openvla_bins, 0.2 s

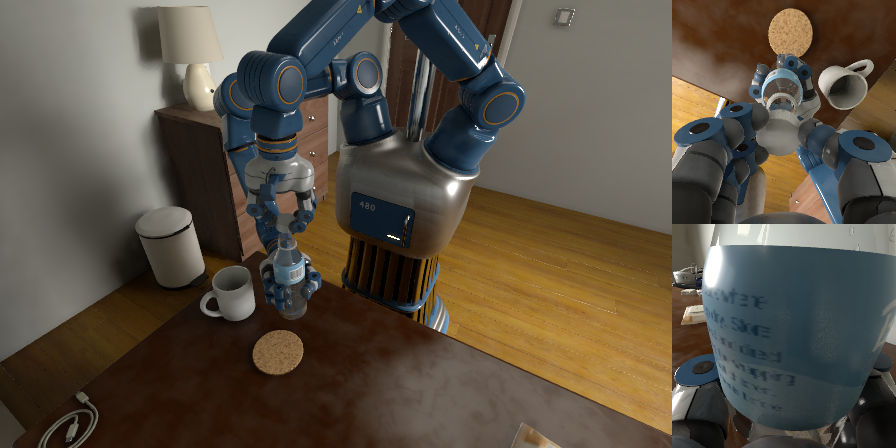R -80 133 638, 34 54 -77, -94 18 -29, 17, tips 0 -21 113, 15 18 114, -15 18 114. L -90 -13 566, -2 82 57, -100 -2 0, 22, tips 0 22 115, 17 -20 116, -18 -24 117. Camera 1271, 2 -82 -57

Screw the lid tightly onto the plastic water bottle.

128 128 128 128 128 128 5 128 128 128 128 128 128 128 128 128 127 134 131 128 128 128 14 128 128 128 128 128 128 128 128 128
